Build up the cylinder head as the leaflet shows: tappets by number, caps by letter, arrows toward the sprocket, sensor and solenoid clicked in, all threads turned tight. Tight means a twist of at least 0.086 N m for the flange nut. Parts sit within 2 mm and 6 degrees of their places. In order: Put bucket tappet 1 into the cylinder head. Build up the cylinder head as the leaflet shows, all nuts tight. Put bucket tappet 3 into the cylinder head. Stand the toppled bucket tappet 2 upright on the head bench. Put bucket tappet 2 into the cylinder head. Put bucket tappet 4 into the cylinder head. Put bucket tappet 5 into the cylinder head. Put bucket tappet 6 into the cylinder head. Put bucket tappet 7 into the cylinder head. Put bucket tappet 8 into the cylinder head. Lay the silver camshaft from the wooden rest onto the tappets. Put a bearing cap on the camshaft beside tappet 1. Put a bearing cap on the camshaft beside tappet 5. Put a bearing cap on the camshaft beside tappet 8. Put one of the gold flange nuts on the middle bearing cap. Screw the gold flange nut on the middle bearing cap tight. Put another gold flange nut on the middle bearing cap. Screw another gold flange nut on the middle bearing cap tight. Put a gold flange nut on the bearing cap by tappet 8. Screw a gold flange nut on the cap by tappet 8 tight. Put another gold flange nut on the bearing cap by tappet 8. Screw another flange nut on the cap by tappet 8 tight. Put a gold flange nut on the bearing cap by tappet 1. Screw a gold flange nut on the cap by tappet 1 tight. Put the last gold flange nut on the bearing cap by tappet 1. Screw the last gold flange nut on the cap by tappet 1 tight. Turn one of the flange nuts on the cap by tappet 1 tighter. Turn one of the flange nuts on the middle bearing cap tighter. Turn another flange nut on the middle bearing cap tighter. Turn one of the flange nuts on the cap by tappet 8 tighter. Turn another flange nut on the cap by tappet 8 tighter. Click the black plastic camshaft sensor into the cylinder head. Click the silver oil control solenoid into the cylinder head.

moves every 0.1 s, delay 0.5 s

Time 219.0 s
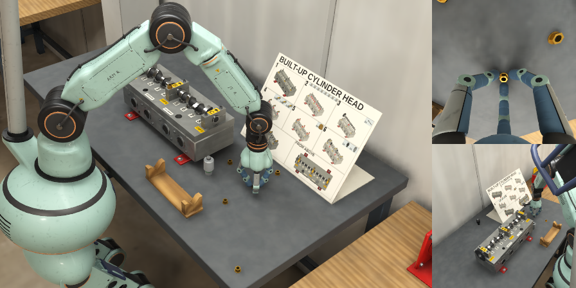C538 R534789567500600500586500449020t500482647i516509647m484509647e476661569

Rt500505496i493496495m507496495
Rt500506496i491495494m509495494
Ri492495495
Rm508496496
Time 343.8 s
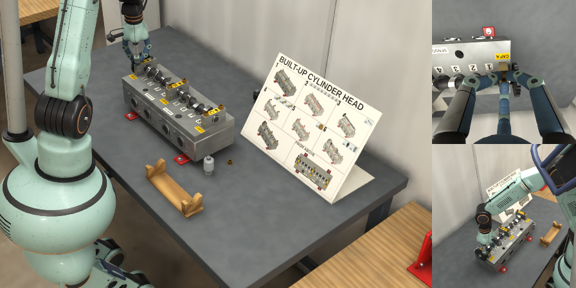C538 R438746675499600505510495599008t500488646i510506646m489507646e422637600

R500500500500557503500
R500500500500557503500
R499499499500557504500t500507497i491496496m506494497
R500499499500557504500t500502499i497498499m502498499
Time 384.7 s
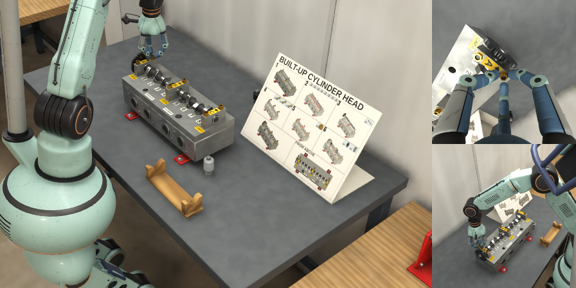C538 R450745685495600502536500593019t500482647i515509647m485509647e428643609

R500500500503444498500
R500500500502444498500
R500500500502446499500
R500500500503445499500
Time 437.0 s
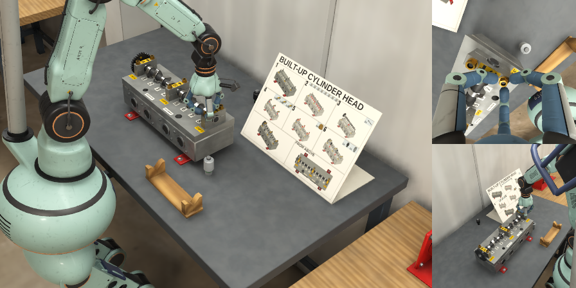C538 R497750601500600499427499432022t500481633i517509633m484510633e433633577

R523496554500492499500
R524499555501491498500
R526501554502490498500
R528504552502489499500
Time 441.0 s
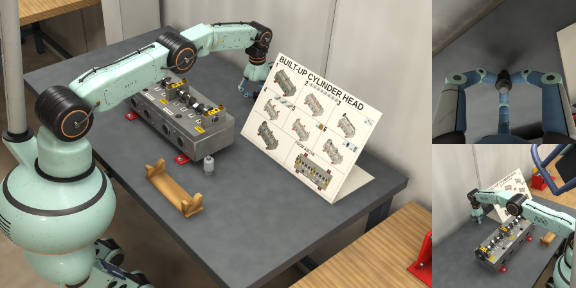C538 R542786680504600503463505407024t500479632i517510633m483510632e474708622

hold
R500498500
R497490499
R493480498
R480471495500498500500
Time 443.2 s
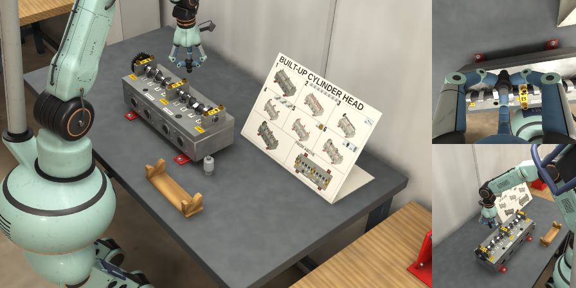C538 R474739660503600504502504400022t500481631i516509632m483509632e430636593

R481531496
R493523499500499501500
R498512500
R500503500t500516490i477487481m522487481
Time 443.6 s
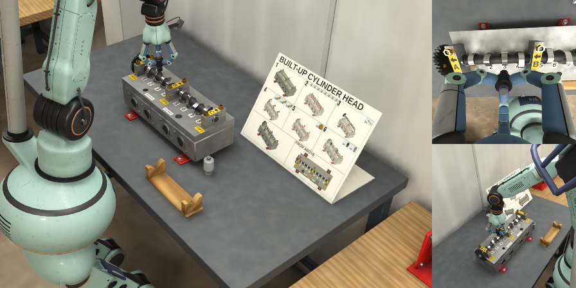C538 R453738653503600503513502401022t500481631i516509632m483509632e421631584

Rt500512493i481490486m518489486
R500500500t500511493i482490486m517490486
R500501500
R500506500
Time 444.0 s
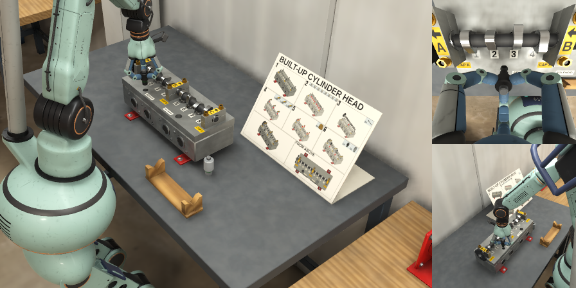C538 R446750652502600502515502401022t500481631i516509632m483509632e422632587

R500512499
R500513499
R500510500
R500506500
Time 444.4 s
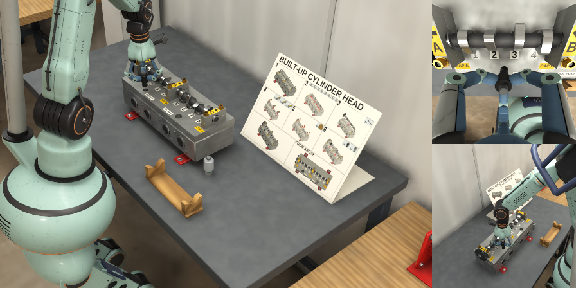C538 R446750652502600502515502401022t500480631i516509632m483509632e422632587

hold
hold
hold
R500503500
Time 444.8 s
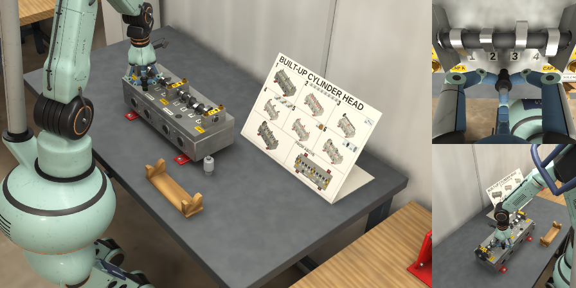C538 R446755651501600502515502401022t500480631i516509632m483509632e423633590

R500506500
R500507500
R500507500
R500506500
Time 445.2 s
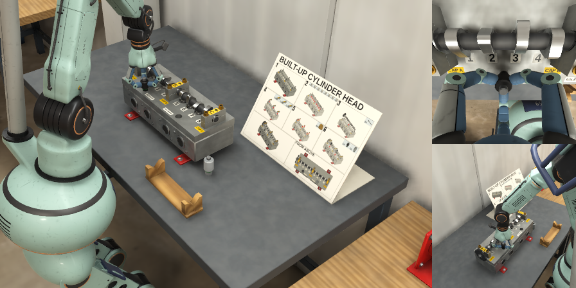C538 R446756651502600502515502401022t500480631i516509632m483509632e423633590

R500506500
R500507500t500513492i480489484m520489484
R500507500t500515491i478488482m522488482
R500507500t500517490i476487480m524487480
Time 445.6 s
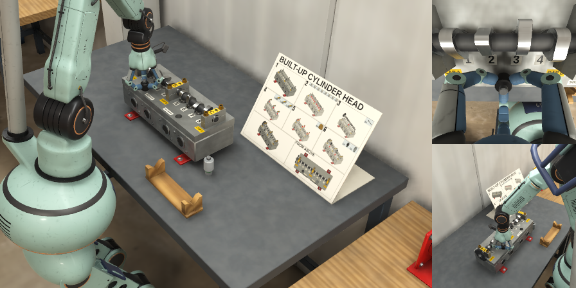C538 R446759651501600502515502401022t500480631i516509632m483509631e424634592

Rt500518489
R499504500m524487481
R499501500
R499498500
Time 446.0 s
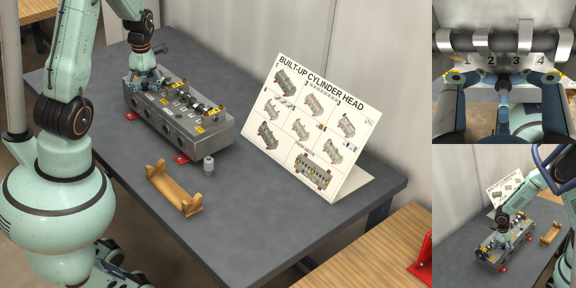C538 R446759651502600502515502401022t500480631i516509631m483509631e424634593

R499496500
Rt500517488i476486478m524487479
hold
hold
Rt500509494i486492490m514492490
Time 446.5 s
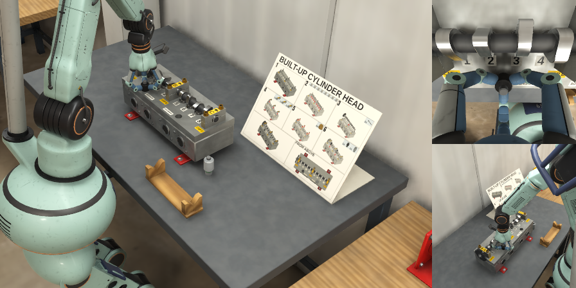C538 R446759651501600502515502401022t500481632i516509632m483509632e424634592

Rt500501500i499500500m501500500
Rt500498500i502501500m498501500
Rt500496500i503502500m496502500
Rt500493500i506504499m494504499
R500499500t500493500i506504499
Rt500496500i505502499m496502500
Rt500499500i502501500
R500493500
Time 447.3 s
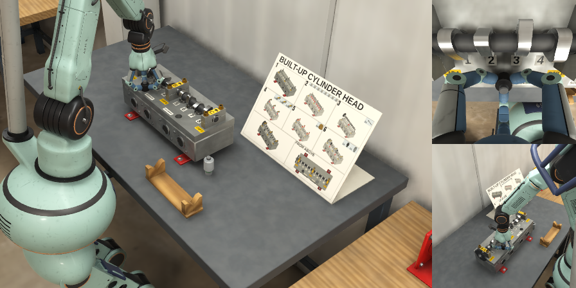C538 R446758651501600502515502401026t500479633i518511633m482510633e424634592

R500481500m500500501
R507473491500502500500t500496500i503502500m497502500
R518470476500504500500m497502500
R528472463500508500500t500497500m497502500
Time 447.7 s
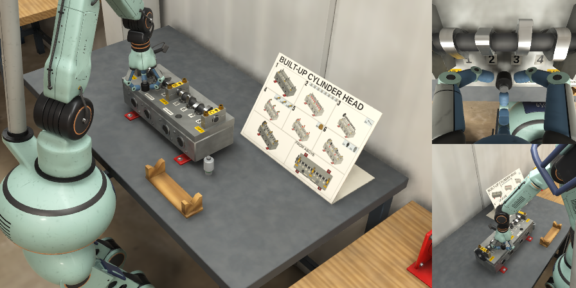C538 R446758651501600502515502401039t500472632i524514632m477513632e424634592

R534477455499512501500
R538483451499515501500
R539487450499517500500
R539490450498518500500
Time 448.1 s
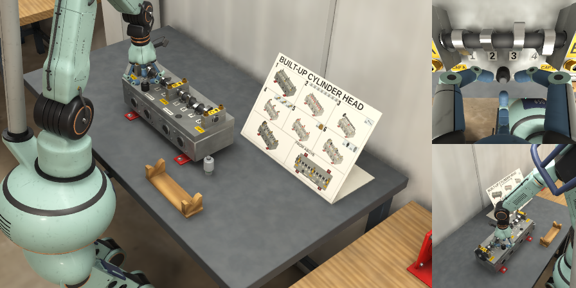C538 R448749649502600502513502401041t500471632i525515632m475514632e421630583

R539493449498519500500
R539498450498519500500
R539503449498519500500
R538511451498516500500
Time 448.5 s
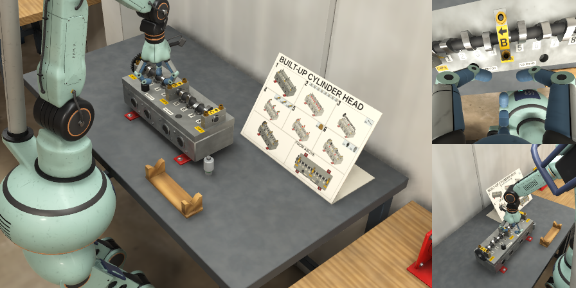C538 R463740629500600503494503400046t500469632i527516632m473515632e416628571

R537520452498514500500
R533531457499511500500
R527544466499507499500
R519553477
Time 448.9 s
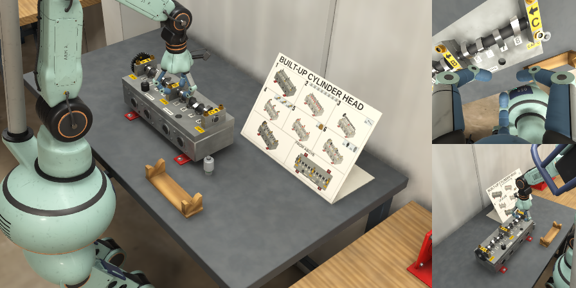C538 R480737607500600502466502406046t500469632i527516632m473515632e417628571

R509557488
R503550496
R500538499
R500523500
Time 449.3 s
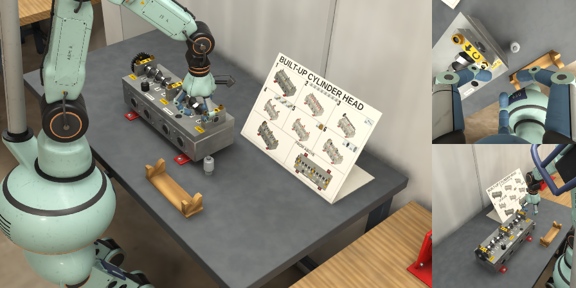C538 R496751586499600501448501415046t500469632i527516632m473515632e432632574

hold
R499502500
hold
hold
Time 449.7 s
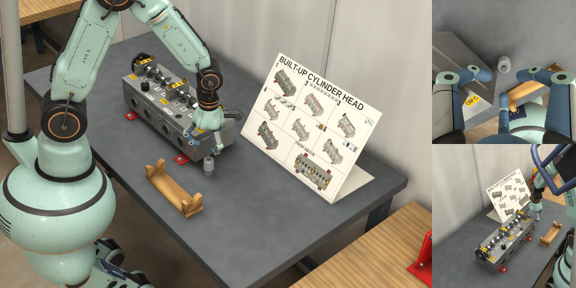C538 R499770583499600501448500415046t500469632i527516632m473515632e448639576

R500510500
R500520500
R500520500
R500515500
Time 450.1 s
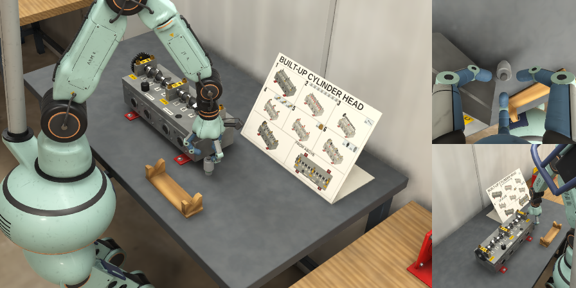C538 R499774583500600500448500415046t500469632i527516632m473515632e449640577

R500509500
R500503500
hold
Rt500503500i496497500m504498500
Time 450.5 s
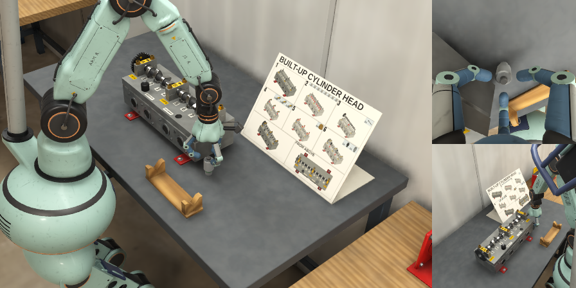C538 R499780583500600500448500415046t500469632i527516632m473515632e454643578

hold
Rt500503500m504498500
Rt500506500i496498500m504498500
Ri496498500m504498500
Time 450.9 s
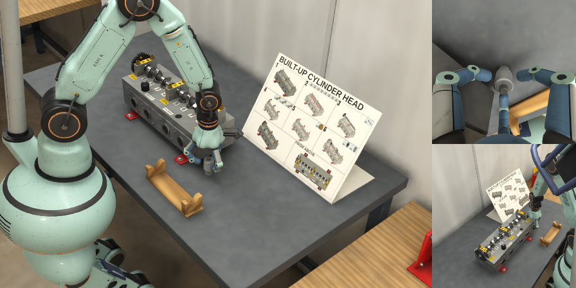C538 R499783583500600500448500415046t500469632i527516632m473515632e456644578

Ri496498500m504498500
Rt500503500i496498500m504498500
Rt500498500i496498500m504498500
Rt500499500i499500500m501500500
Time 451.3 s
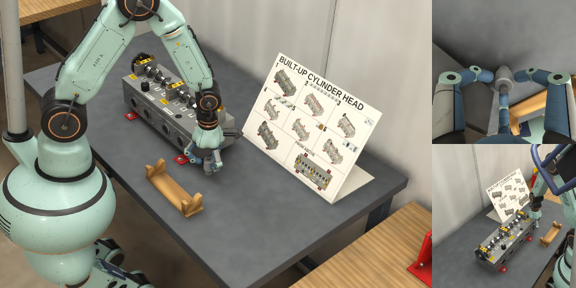C538 R499783583500600500448500415037t500473632i523513632m477513632e456644578

Rt500506496i490494494m510494494
Rt500515491i481489485m519489485
Rt500520487i475486478m524486478
Rt500518488i477487479m523487479
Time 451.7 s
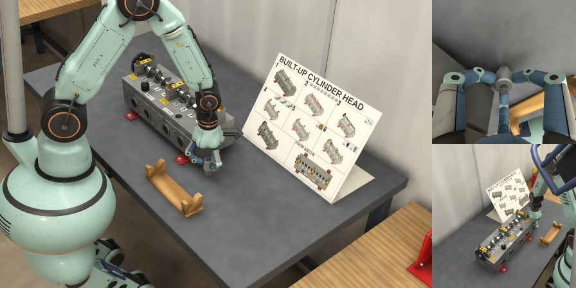C538 R499783583500600500448500415029t500476633i519511633m481511633e456644578

Rt500518489i477487480
hold
hold
R500487500
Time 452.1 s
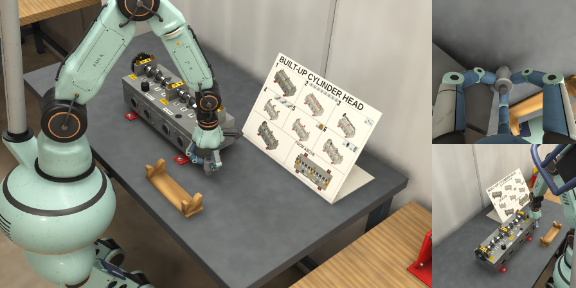C538 R499783583500600500448500415026t500478631i518510632m482510632e456644578

R500473500
R499459500
R499448501
R496442504
R490442508500497501500
R482447517500489501500
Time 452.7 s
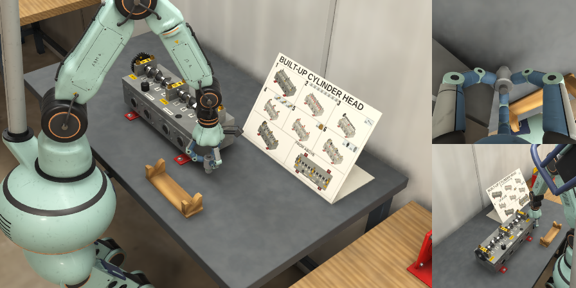C538 R499775583500600500448500415026t500478632i518510632m482510632e451641577

R474455526500481500500
R468470537500472500500
R465487544499465501500
R469504546500467501500
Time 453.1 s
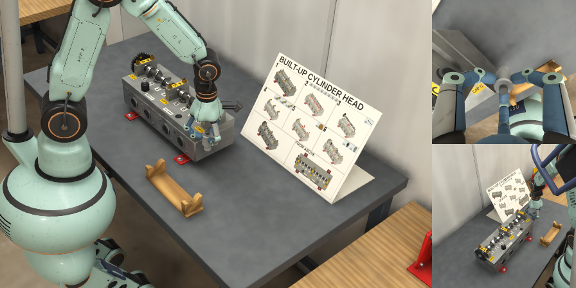C538 R497753585500600501449501414026t500478632i518510632m482510632e433632574

R475515544501472501500
R483519533501483501500
R490517520501493501500
R495511509
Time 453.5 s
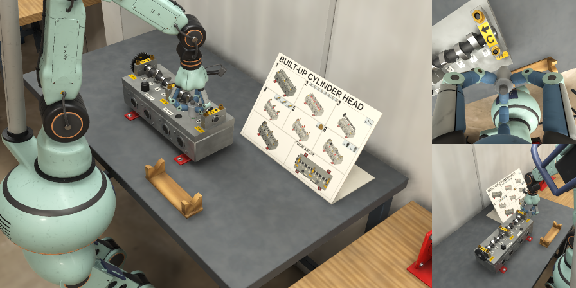C538 R483739600501600499486500401026t500478632i518510632m482510632e417628571

hold
hold
hold
R500506499
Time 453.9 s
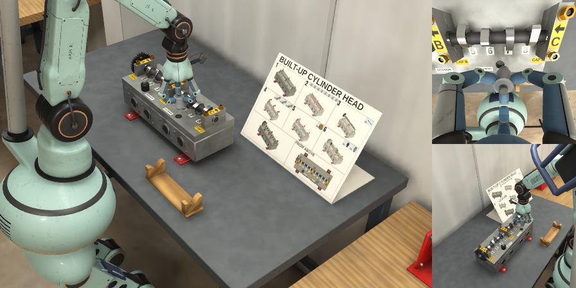C538 R475746614500600500514500401026t500478632i518510632m482510632e420629574

R500511499
R500512500
R500510500
R500506500
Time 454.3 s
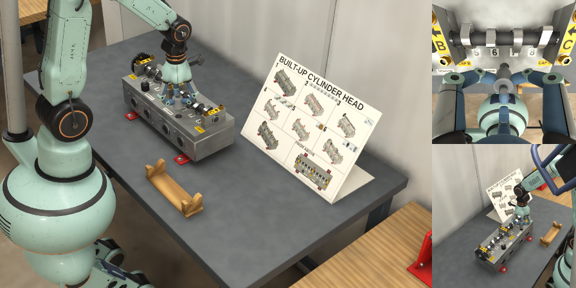C538 R475747614500600500514500401026t500478632i518510632m482510632e421629575

hold
hold
hold
R500503500
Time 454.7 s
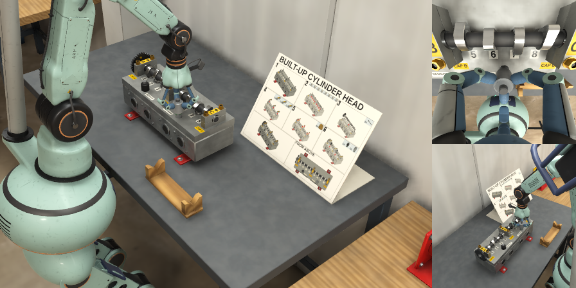C538 R475752614499600500514500401026t500478632i518510632m483510632e424630577

R500506500
R500507500
R500507500
R500506500
R500505500i476487480m524487480
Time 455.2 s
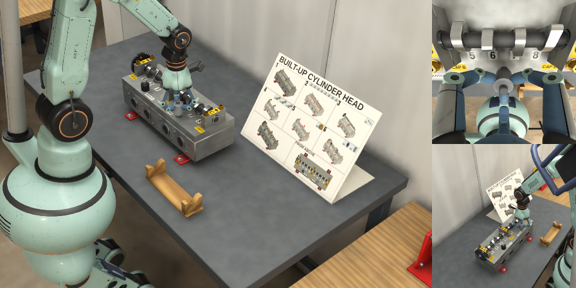C538 R475753614500600500514500401026t500478632i518510632m482510632e425630577

R500507500
hold
R500507500
hold
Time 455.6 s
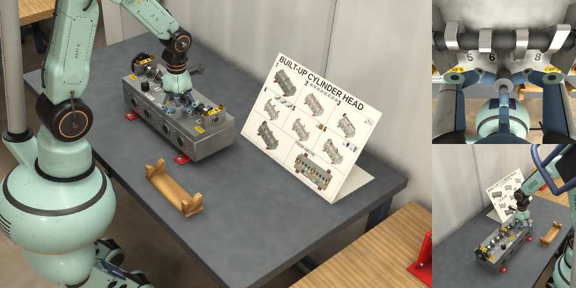C538 R475756614500600500514500401026t500478631i518510632m482510631e426631578

R500504500
R499501500
R499498500
R499496500
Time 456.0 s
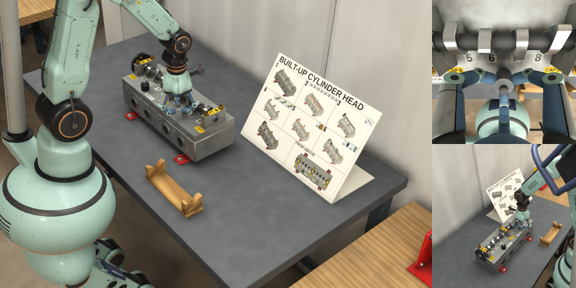C538 R475756614500600501514501401026t500478631i518511631m482510631e426631578

hold
hold
Rt500513491i481489485m519489485
Rt500505497i493496496m507496496
Rt500499500i501500500m499500500
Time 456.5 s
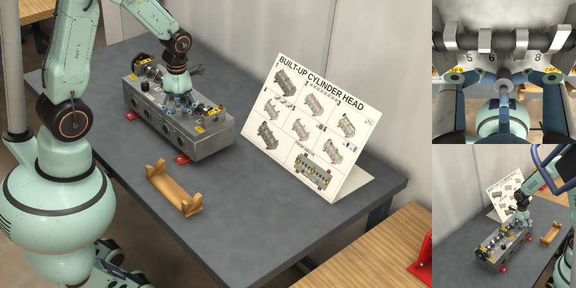C538 R475756614499600500514500401026t500478632i518511632m483511632e426631578

Rt500497500i503502500m497502500
Rt500495500i504502500m496503500
Rt500493500i506504500m493504500
Rt500495500i505503500m494503500
Rt500498500i503502500
R500498500
R500490500
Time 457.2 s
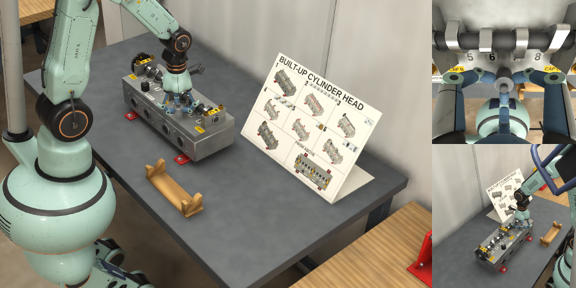C538 R475755614500600500514500401034t500474632i521512633m480513632e425630578

R500478499t500496503i507504506m493504506
R497464497t500492507i508504507m492504507
R494454495t500492507
R490452493
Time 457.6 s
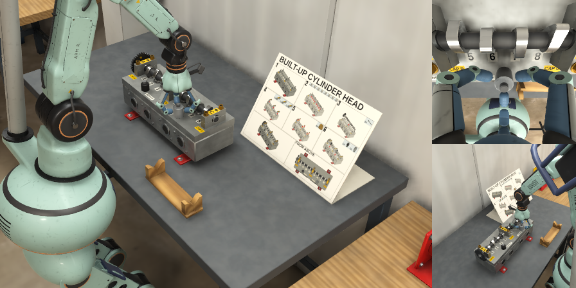C538 R475754614499600500514500401043t500471632i525515633m475515632e425630578

R490454493t500497503
R492466494t500498501
R494477496t500500499
R497490498t500500499
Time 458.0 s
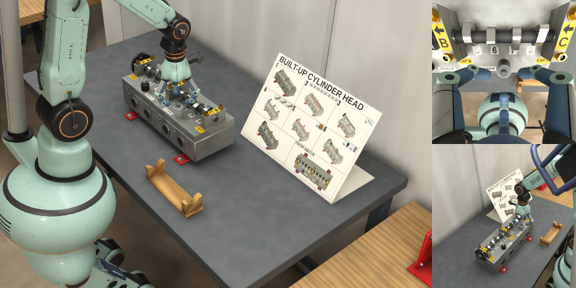C538 R474740613500600501514501401057t500464638i532518639m468519639e416628571

hold
hold
hold
hold
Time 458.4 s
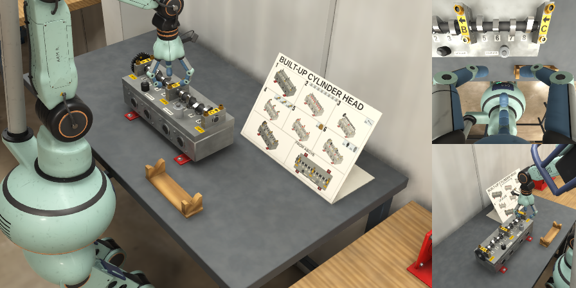C538 R470724610500600501514501401060t500462640i533519640m467519639e405626563

hold
hold
hold
hold
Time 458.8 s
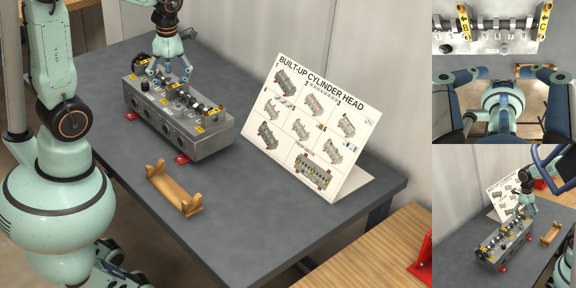C538 R470724610500600500514500401060t500462640i533519640m467519639e405626563

hold
hold
hold
hold
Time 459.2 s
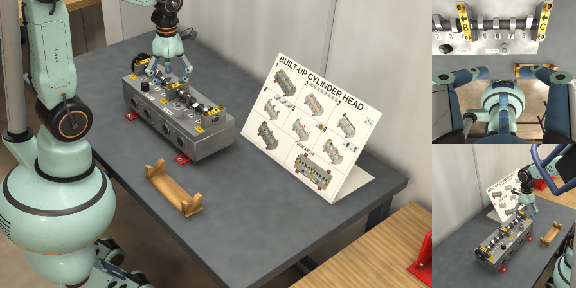C538 R470724610500600500514500401060t500462640i533519640m467519639e405626563

hold
hold
hold
hold
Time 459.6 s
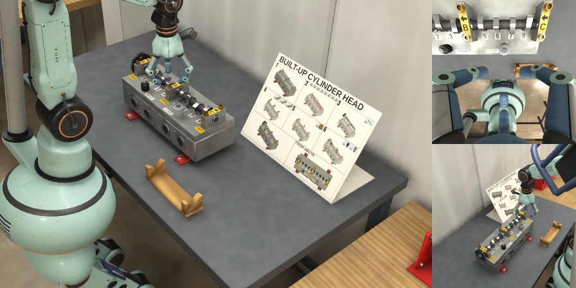C538 R470724610500600500514500401060t500462640i533519640m467519639e405626563

done
